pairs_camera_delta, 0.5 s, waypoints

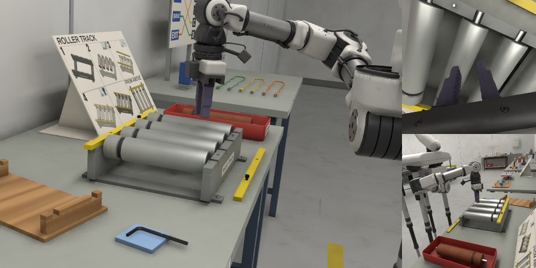R 3 -54 1075, -10 95 28, 34 30 -89, 26. Base. Camera 377, 9 -96 -27

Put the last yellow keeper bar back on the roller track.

position x=+88 y=+17 z=-51 rotation rx=+3.3 ry=-41.4 rz=-12.4 | base forward=+0 left=+0 turn_left=+0.0
